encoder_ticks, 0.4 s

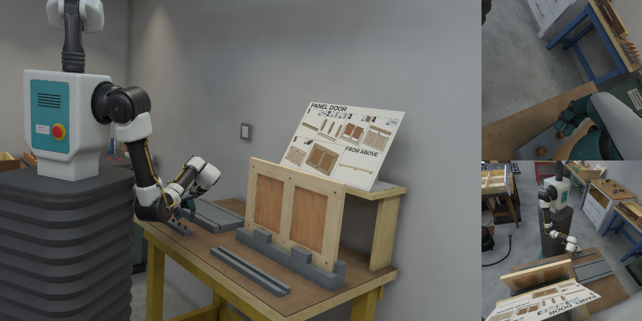R joints 10 8 102 46 -99 -81, 423 -166 63, 17 1 -99, 0 100 1, 38, tips 15 20 124, 23 73 125, 6 73 125, -10 40 66, -22 39 60. Torso joints 460. Base. Camera -958 -892 607, 92 34 -19, 36 -93 8
2162,2135,3212,2566,923,1127,38,15,20,124,23,73,125,6,73,125,-10,40,66,-22,39,60,460,0,0,2048

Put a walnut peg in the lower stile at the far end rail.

2162,2137,3184,2566,942,1107,30,15,28,123,23,69,125,6,70,125,-10,40,64,-21,40,58,460,0,0,2048
